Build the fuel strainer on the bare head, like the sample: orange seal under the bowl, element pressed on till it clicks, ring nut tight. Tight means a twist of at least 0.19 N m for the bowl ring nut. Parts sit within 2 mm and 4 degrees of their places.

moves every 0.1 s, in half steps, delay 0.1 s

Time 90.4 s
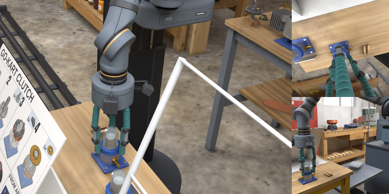C533 R494679466500600500414500551059e507564506

hold
hold
hold
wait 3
R500488500500500500505
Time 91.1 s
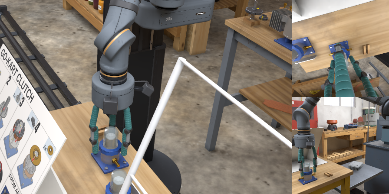C533 R494679466500600500414500551068e507564506

R500476500500500500515
R500462502
R501450504500500500519
R500446502
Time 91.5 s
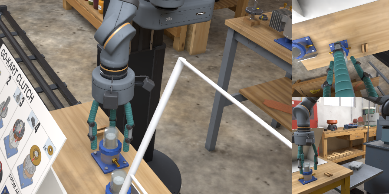C533 R494671466500600500414500551090e508559509

R500448500500500500513
R500448498
R497446496502500500517
R498448498
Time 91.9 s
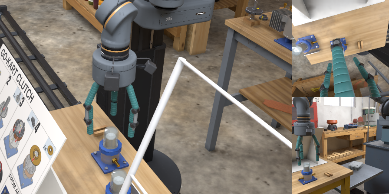C533 R493659466500600500414500551109e509553513

R500448500502500500514
R500446500
R500448500500500500512
R500458500
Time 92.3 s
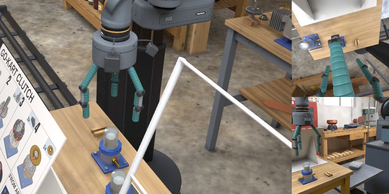C533 R493649466500600500414500551124e510549517

R500470500
R500484500
hold
hold
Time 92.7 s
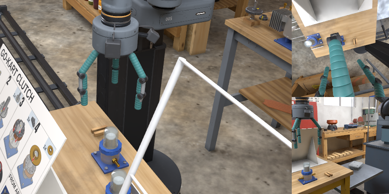C533 R493643466500600500414500551128e510547518

hold
hold
hold
hold
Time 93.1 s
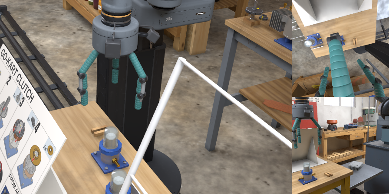C533 R493643466500600500414500551128e510547518

hold
hold
hold
hold
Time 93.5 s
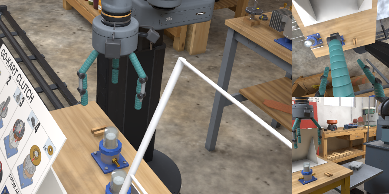C533 R493643466500600500414500551128e510547518

done
